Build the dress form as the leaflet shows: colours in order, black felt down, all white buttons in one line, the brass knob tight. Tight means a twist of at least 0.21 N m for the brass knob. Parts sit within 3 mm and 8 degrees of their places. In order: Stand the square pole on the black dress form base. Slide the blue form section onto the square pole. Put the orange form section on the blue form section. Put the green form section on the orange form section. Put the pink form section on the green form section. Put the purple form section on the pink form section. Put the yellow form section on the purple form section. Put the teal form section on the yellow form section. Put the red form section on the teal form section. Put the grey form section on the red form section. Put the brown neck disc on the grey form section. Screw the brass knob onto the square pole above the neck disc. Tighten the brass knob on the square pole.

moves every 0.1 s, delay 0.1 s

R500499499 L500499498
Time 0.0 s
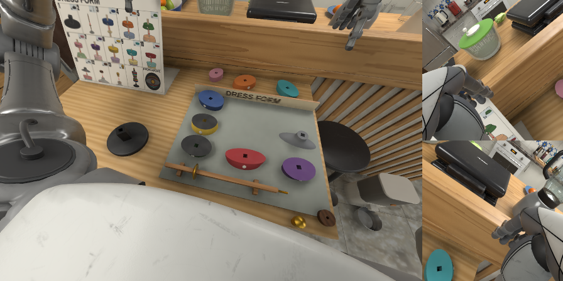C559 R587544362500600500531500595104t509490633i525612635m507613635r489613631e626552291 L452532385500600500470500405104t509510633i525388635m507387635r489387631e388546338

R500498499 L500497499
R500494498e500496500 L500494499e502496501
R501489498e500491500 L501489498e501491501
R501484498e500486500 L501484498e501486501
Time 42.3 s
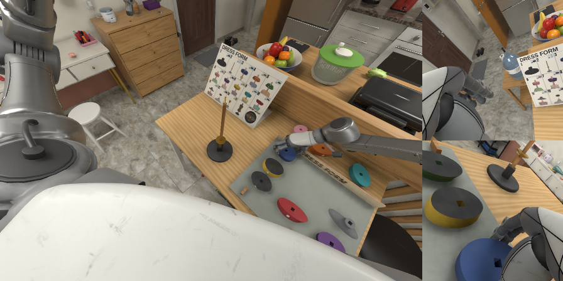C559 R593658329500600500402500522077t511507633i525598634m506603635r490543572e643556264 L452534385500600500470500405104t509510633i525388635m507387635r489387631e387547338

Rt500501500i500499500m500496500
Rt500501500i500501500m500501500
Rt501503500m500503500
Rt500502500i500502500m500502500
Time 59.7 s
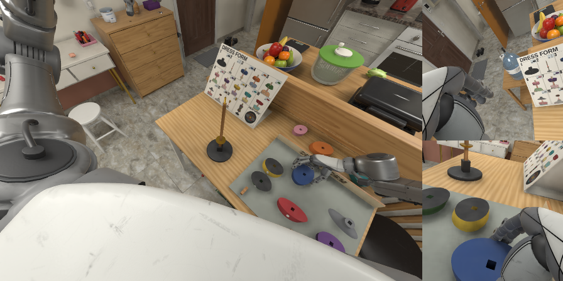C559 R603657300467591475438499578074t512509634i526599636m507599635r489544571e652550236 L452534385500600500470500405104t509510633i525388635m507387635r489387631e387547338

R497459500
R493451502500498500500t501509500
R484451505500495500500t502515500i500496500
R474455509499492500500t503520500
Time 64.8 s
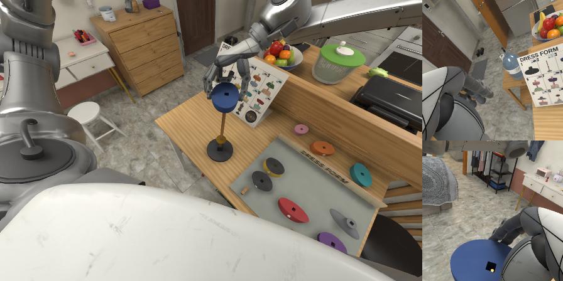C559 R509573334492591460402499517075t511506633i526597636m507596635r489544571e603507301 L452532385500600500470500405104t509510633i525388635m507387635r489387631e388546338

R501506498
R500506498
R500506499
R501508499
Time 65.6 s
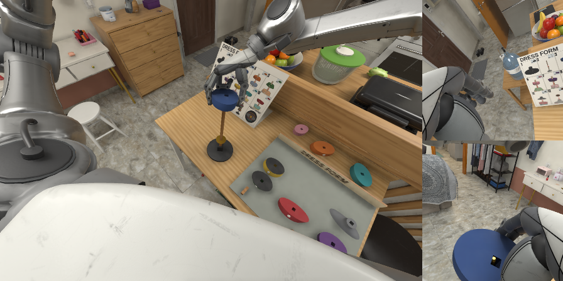C559 R509579335492591460402498517068t512509633i526595636m507590635r489543571e603511302 L452532385500600500470500405104t509510633i525388635m507387635r489387631e388546338

R501504497500500499500
Rm500497499
hold
Rm500498500
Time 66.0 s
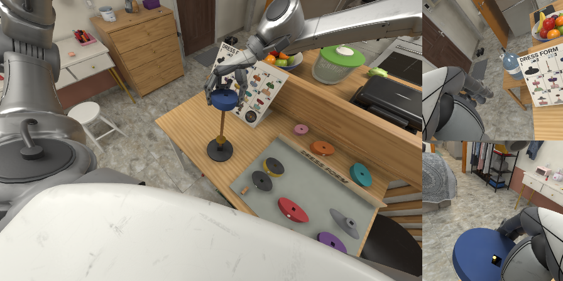C559 R509579335492592461402499517068t512509633i526595636m507590634r489544571e603510302 L452532385500600500470500405104t509510633i525388635m507387635r489387631e388546338

R502502497
R501500497
R501500498503500498500
R501499498507500497500
R501498497509500497500
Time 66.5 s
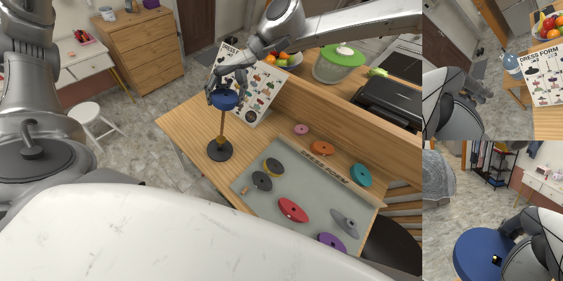C559 R509579335494594466402500517067t512509633i526595636m507590635r489544571e603508301 L452532385500600500470500405104t509510633i525388635m507387635r489387631e388546338

R501497497509500496500
R501496498509501496500
R500496499510501497500
R501497499510500497500
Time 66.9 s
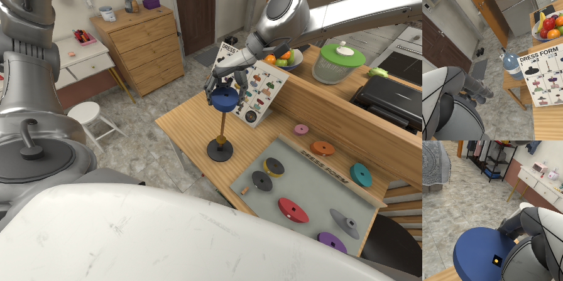C559 R509579335499598480402503519067t512509633i526595636m507590635r489544571e602501298 L452532385500600500470500405104t509510633i525388635m507387635r489387631e388546338

R501498498509499497500
R500498498506493498500
R500499498502487499500
R500499499500484500500
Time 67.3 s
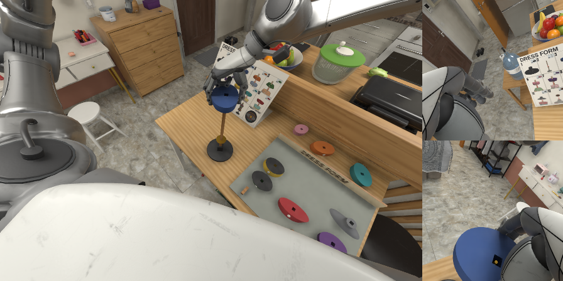C559 R509579336504599488401505509067t512509633i526595636m507590635r489544571e601499298 L452532385500600500470500405104t509510633i525388635m507387635r489387631e388546338

R500499499500484500500
R500499498500484500500
R499499497500484500500
R499499497500484500500
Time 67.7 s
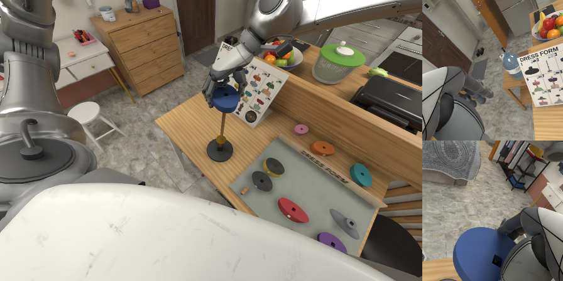C559 R509579335506599490401505485067t512509633i526595636m507590635r489544571e599504302 L452532385500600500470500405104t509510633i525388635m507387635r489387631e388546338

R499499498500484500500
R500500498500484500500
R500500498500485500500
R500500498500491500500
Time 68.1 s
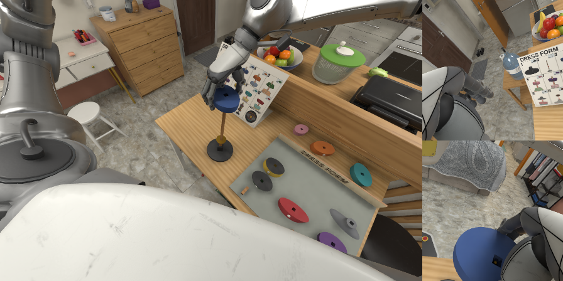C559 R509579335508599492408504462067t512509633i526595636m507590635r489544571e595508306 L452532385500600500470500405104t509510633i525388635m507387635r489387631e388546338

R500501499
R501502498
R501503498
hold
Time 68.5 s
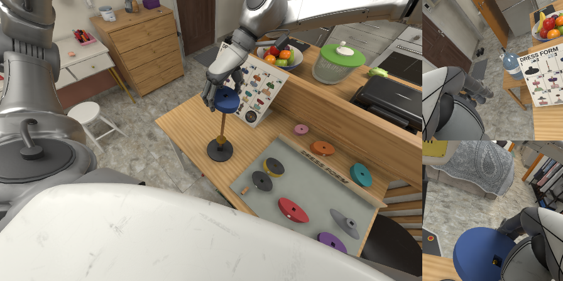C559 R509580335508599492409504459067t512509633i526595636m507590635r489544571e595509306 L452532385500600500470500405104t509510633i525388635m507387635r489387631e388546338

hold
hold
Rt498486500i499499501m500514500
Rt498491502i498495502
Rt499494502i497494501m500514500
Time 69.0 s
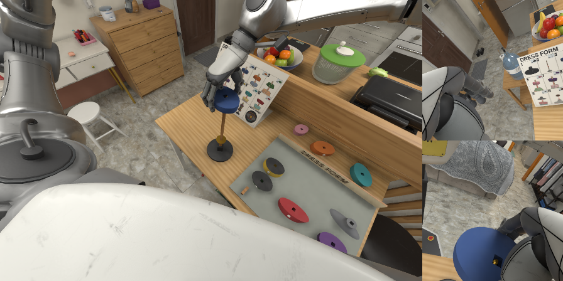C559 R509580335508599492409504459076t511503633i525594636m507597635r489544571e595509306 L452532385500600500470500405104t509510633i525388635m507387635r489387631e388546338

Rt498490500i499501501m500512500
Rt498487498i501507500m500506500
Rt498484495i502510499
Rt498484493i504513498m500499500
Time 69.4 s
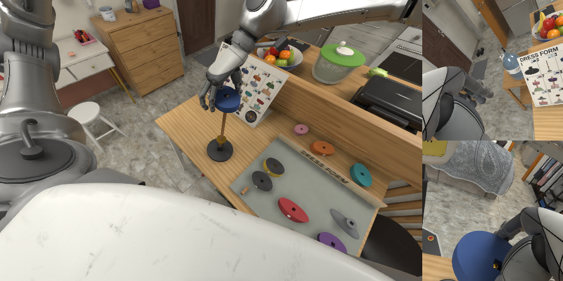C559 R509580335508599492409504459099t509489633i525597638m507611635r489544571e595509306 L452532385500600500470500405104t509510633i525388635m507387635r489387631e388546338

Rt500497499i501508499
Rt501507503i499504500
Rt501511504i498502499
Rt501508503i499504499
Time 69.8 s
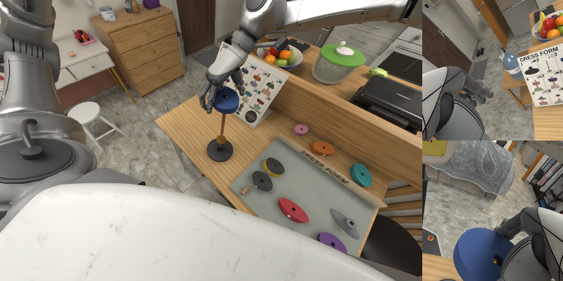C559 R509580335508599492409504459104t508485631i526607636m507610635r489544571e595509306 L452532385500600500470500405104t509510633i525388635m507387635r489387631e388546338

Rm499500500
Rt500502501i500502500
hold
hold
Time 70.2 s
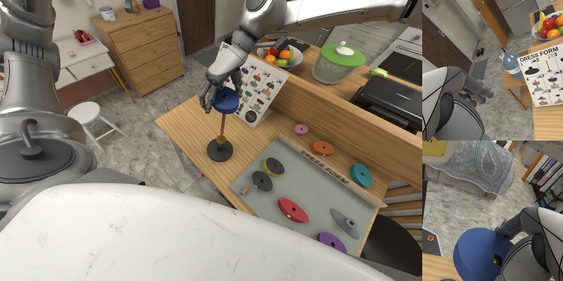C559 R509580335508599492409504459104t509490633i525611635m506610635r489544571e595509306 L452532385500600500470500405104t509510633i525388635m507387635r489387631e388546338

R501496498497500498500
R500493499494500496500
R499493500492501494500
R499494500491501493500
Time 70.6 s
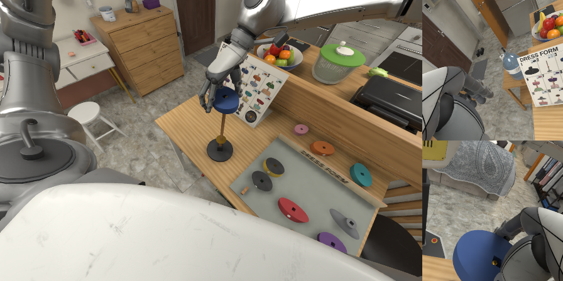C559 R509578335512598486409505459103t509491633i525611635m506610635r489544571e590508308 L452532385500600500470500405104t509510633i525388635m507387635r489387631e388546338

R499494500491501493500
R500496499490501494500
R501497499490501494500
R501497499491501493500
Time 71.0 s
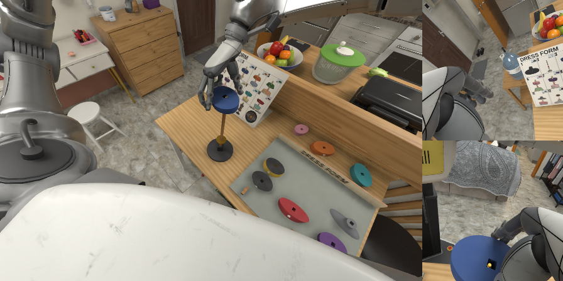C559 R509576335521593471409508460103t509491633i525611635m506610635r489544571e583509311 L452532385500600500470500405104t509510633i525388635m507387635r489387631e388546338

R500497499493501494500
R499497499494501496500
R500498499496501497500
R501499499498500498500
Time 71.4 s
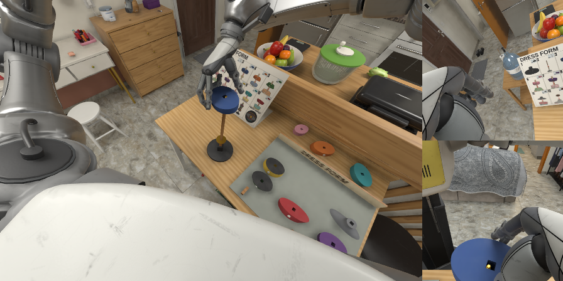C559 R509575335528588461409511460103t509491633i525611635m506610635r489544571e578510312 L452532385500600500470500405104t509510633i525388635m507387635r489387631e388546338

R501499498499500499500
hold
R501500498
hold
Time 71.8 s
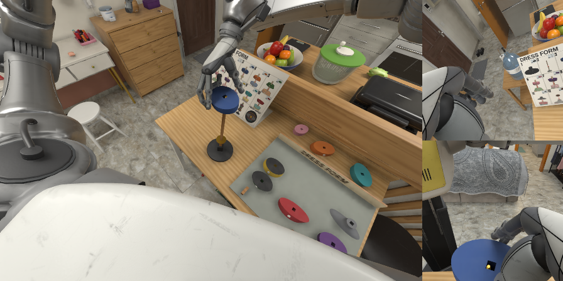C559 R509575335529587459409511460103t509491633i525611635m506610635r489544571e578510313 L452532385500600500470500405104t509510633i525388635m507387635r489387631e388546338

Ri501506498m500492500
Rt501504500i501501499m500486500
Rt501505500i501500500m500486500
Rt502510500i500495501m500489500
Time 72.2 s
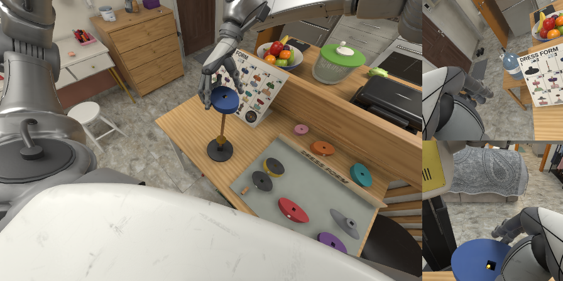C559 R509575335529587459409511460094t509495634i526612635m506597635r489544571e578510313 L452532385500600500470500405104t509510633i525388635m507387635r489387631e388546338

Rt502514500i500493501
Rt502512500i500495501m501494500
Rt502514500i500494501m501492500
Rt503519499i500493501m501488499
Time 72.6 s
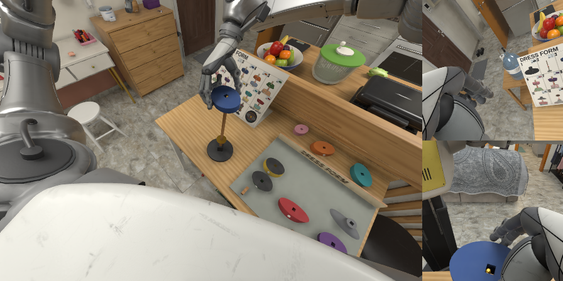C559 R509575335529587459409511460081t511504633i526605636m507595636r489544571e578510313 L452532385500600500470500405104t509510633i525388635m507387635r489387631e388546338

Rt504522499i500495501m500487499
Rt504525498i500496500m500486498
Rt505527498m499486498
Rt505528498
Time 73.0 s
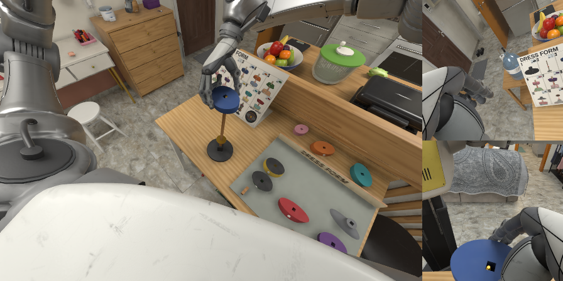C559 R509575335529587459409511460075t512509633i526600636m507599636r489544571e578510313 L452532385500600500470500405104t509510633i525388635m507387635r489387631e388546338

hold
hold
R502497498501502504500
R504496498502504507500
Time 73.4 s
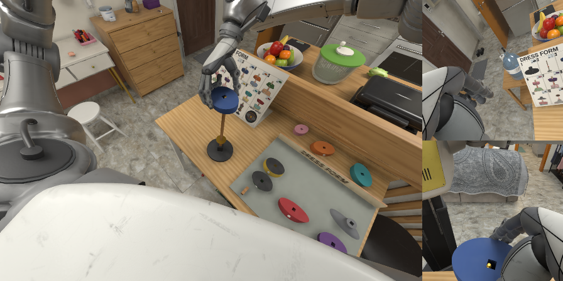C559 R509575335526588460408510461075t512511634i526602636m506601636r489544571e579510312 L452532385500600500470500405104t509510633i525388635m507387635r489387631e388546338

R506496498502505509500t500498500
R505496497502506509500t499497500
R504497498502511505500t500497499
R502498499501515502500t501506500
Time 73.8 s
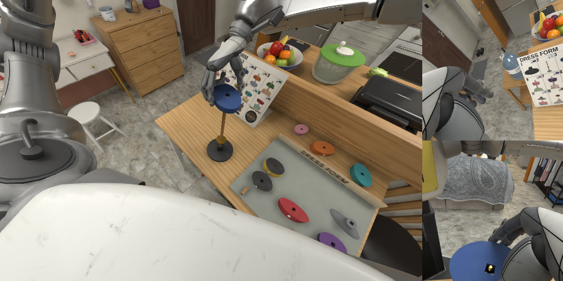C559 R510574335513591460404501472078t511501633i526599637m506593636r489544571e589511309 L452532385500600500470500405104t509510633i525388635m507387635r489387631e388546338

R501499498500517501500t502515500m500489498
R501499498500517500500t504521500
R502499498500517500500
R503499498500518500500
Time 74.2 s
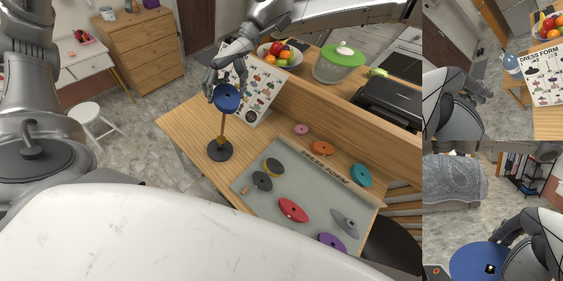C559 R509574335502591458400501497076t511505634i526598637m506595635r489544571e597509305 L452532385500600500470500405104t509510633i525388635m507387635r489387631e388546338

R503499498501518500500
R502499498501516501500
R501499498500510501500
hold
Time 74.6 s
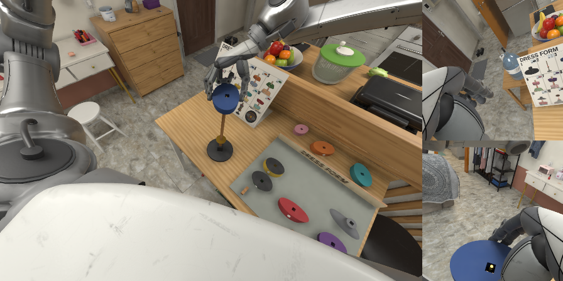C559 R509574335493591459402501519076t511505634i526598637m506596635r489544571e603506301 L452532385500600500470500405104t509510633i525388635m507387635r489387631e388546338

R501500499
hold
hold
hold
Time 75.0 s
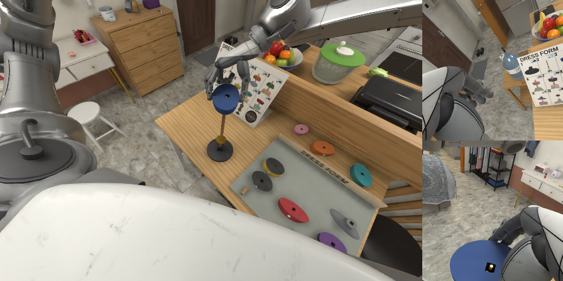C559 R510574335492591459402501519076t511505634i526598637m506596635r489544571e603506301 L452532385500600500470500405104t509510633i525388635m507387635r489387631e388546338

R499498499499499500500
R498498500497499499500
R498499500497499499500
R499501499
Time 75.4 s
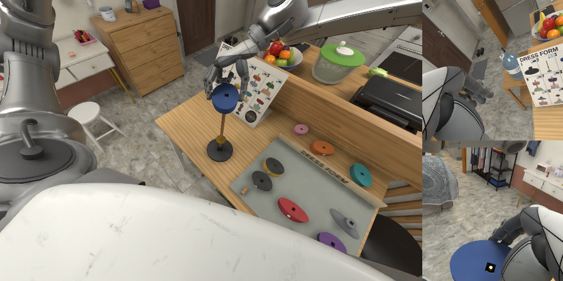C559 R509574335494590456402502518076t511505634i526598637m506596635r489544571e601507302 L452532385500600500470500405104t509510633i525388635m507387635r489387631e388546338

R501501498500499500500
R502501497
R502500498500501500500
R501501498500503500500
